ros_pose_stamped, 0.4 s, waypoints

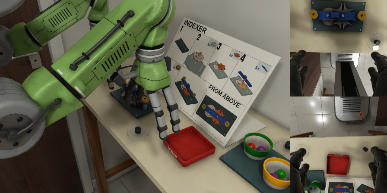R 346 -185 190, 0 0 -100, 0 100 0, 126, tips 18 -74 147, 18 74 147, -18 74 147, -18 -74 147. L 376 105 159, 0 0 -100, 0 -100 0, 126, tips 18 74 147, 18 -74 147, -18 -74 147, -18 74 147. Base. Camera 66 -574 569, 47 68 -56, 82 -57 -1
right_pose: {position: {x: 0.3465, y: -0.1846, z: 0.1900}, orientation: {x: 0.000, y: -1.000, z: -0.002, w: 0.002}}
right_gripper: {position: 0.1261}
right_thumb: {thumb_x: 0.0184, thumb_y: -0.0738, thumb_z: 0.1467}
right_index: {index_x: 0.0184, index_y: 0.0736, index_z: 0.1467}
right_middle: {middle_x: -0.0184, middle_y: 0.0737, middle_z: 0.1467}
right_ring: {ring_x: -0.0184, ring_y: -0.0736, ring_z: 0.1467}
left_pose: {position: {x: 0.3757, y: 0.1050, z: 0.1588}, orientation: {x: -1.000, y: 0.000, z: 0.002, w: 0.002}}
left_gripper: {position: 0.1261}
left_thumb: {thumb_x: 0.0184, thumb_y: 0.0740, thumb_z: 0.1466}
left_index: {index_x: 0.0184, index_y: -0.0741, index_z: 0.1465}
left_middle: {middle_x: -0.0184, middle_y: -0.0741, middle_z: 0.1465}
left_ring: {ring_x: -0.0184, ring_y: 0.0741, ring_z: 0.1465}
base: {forward: 0.0000, left: 0.0000, turn_left: 0.000}

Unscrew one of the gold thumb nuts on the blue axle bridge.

right_pose: {position: {x: 0.3615, y: -0.1572, z: 0.1847}, orientation: {x: -0.068, y: -0.998, z: 0.001, w: -0.002}}
right_gripper: {position: 0.1128}
right_thumb: {thumb_x: 0.0184, thumb_y: -0.0618, thumb_z: 0.1467}
right_index: {index_x: 0.0184, index_y: 0.0627, index_z: 0.1467}
right_middle: {middle_x: -0.0184, middle_y: 0.0627, middle_z: 0.1467}
right_ring: {ring_x: -0.0184, ring_y: -0.0626, ring_z: 0.1467}
left_pose: {position: {x: 0.3802, y: 0.1207, z: 0.1574}, orientation: {x: -1.000, y: -0.017, z: 0.003, w: 0.001}}
left_gripper: {position: 0.1124}
left_thumb: {thumb_x: 0.0184, thumb_y: 0.0617, thumb_z: 0.1466}
left_index: {index_x: 0.0184, index_y: -0.0618, index_z: 0.1466}
left_middle: {middle_x: -0.0184, middle_y: -0.0618, middle_z: 0.1466}
left_ring: {ring_x: -0.0184, ring_y: 0.0618, ring_z: 0.1466}
base: {forward: -0.0002, left: 0.0002, turn_left: 0.000}
